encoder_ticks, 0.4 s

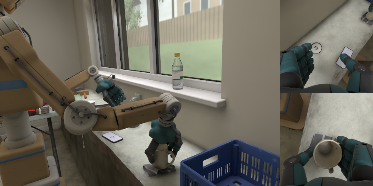R joints 25 29 67 47 -92 -16, 545 -345 85, 3 33 -94, 97 21 11, 69, tips 0 -50 180, 43 45 184, 14 46 184, -14 45 184, -43 45 184. L joints 17 23 100 45 -86 58, 575 219 203, 39 -42 -82, -71 -70 2, 96, tips 0 62 181, 43 -59 184, 14 -59 184, -14 -59 184, -43 -59 184. Torso joints 522. Camera 101 -1009 547, 47 86 -22, 87 -49 -6
2336,2376,2812,2587,1001,1865,69,0,-50,180,43,45,184,14,46,184,-14,45,184,-43,45,184,2244,2304,3190,2562,1069,2711,96,0,62,181,43,-59,184,14,-59,184,-14,-59,184,-43,-59,184,522

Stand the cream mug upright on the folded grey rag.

2334,2369,2794,2580,1018,1852,54,0,-29,177,43,36,182,14,35,182,-14,35,182,-43,36,182,2244,2304,3190,2562,1069,2711,95,0,62,181,43,-59,184,14,-59,184,-14,-59,184,-43,-59,184,522
